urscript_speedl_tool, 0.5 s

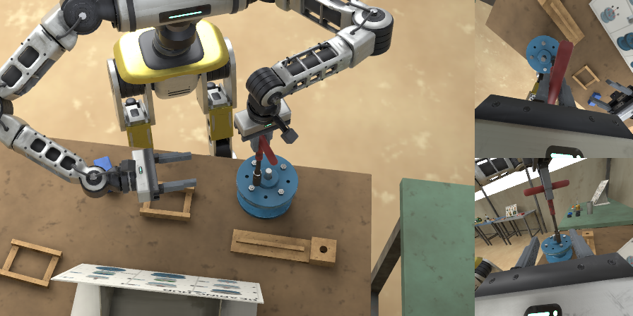R -28 1456 885, 98 0 19, 19 1 -98, 60. L 128 1386 915, 3 100 2, -90 4 -43, 17. Base. Camera 2466, 5 84 53, 100 -6 0

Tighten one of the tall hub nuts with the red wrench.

speedl(in_tool([0.000, 0.000, 0.000, 0.00, 0.00, 0.00]), a=5) # right
rq_move(117) # right
speedl(in_tool([-0.004, 0.003, -0.001, 0.00, 0.00, -0.01]), a=5) # left
rq_move(255) # left
set_base([0.000, 0.000, 0.000])
